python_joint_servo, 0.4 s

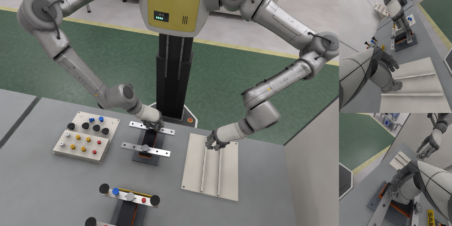R joints 87 37 -125 99 -18 9 90, 495 2 103, -1 -1 -100, -9 100 -1, 21, tips 15 31 134, 26 67 135, 6 68 135, -11 44 64. L joints 35 73 -54 116 87 -43 -27, 540 295 134, 0 0 -100, -37 93 0, 40, tips 14 -23 134, 26 -79 135, 7 -79 135, -11 -43 71. Torso joints 892. Base. Camera 968 137 860, -59 -8 -80, -20 98 5
right.servo_j([1.516, 0.648, -2.189, 1.723, -0.318, 0.155, 1.575])
right.gripper.move(0.021)
right.move_thumb(0.015, 0.031, 0.134)
right.move_index(0.026, 0.067, 0.135)
right.move_middle(0.006, 0.068, 0.135)
right.move_ring(-0.011, 0.044, 0.064)
left.servo_j([0.618, 1.277, -0.951, 2.027, 1.516, -0.745, -0.472])
left.gripper.move(0.040)
left.move_thumb(0.014, -0.023, 0.134)
left.move_index(0.026, -0.079, 0.135)
left.move_middle(0.007, -0.079, 0.135)
left.move_ring(-0.011, -0.043, 0.071)
torso.move(0.892)
base.move(0.000, 0.000, 0.000)

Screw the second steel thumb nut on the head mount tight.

right.servo_j([1.533, 0.619, -2.257, 2.046, -0.005, -0.697, 1.981])
right.gripper.move(0.006)
right.move_thumb(0.016, 0.050, 0.129)
right.move_index(0.024, 0.058, 0.132)
right.move_middle(0.006, 0.061, 0.131)
right.move_ring(-0.011, 0.046, 0.060)
